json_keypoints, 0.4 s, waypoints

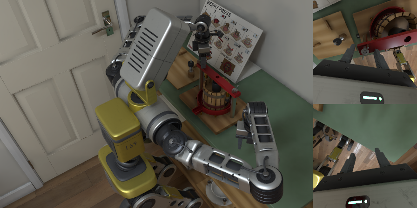R 330 -271 151, 0 0 -100, 69 -73 0, 58. L 462 201 203, 0 0 -100, -48 -88 0, 56. Base. Camera -283 -771 1198, 31 62 -72, 85 -52 -9
{"right": {"points": [330.5, -271.5, 270.9, 303.5, -242.6, 151.0, 357.5, -299.5, 150.8]}, "left": {"points": [462.5, 200.4, 322.6, 444.0, 167.6, 202.5, 480.4, 234.4, 202.8]}, "base": [0.0, 0.0, 0.000]}

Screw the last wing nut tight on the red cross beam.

{"right": {"points": [330.3, -271.6, 270.9, 303.3, -242.7, 151.1, 357.2, -299.6, 150.8]}, "left": {"points": [462.8, 200.8, 322.6, 474.5, 165.2, 202.4, 449.8, 237.0, 202.7]}}
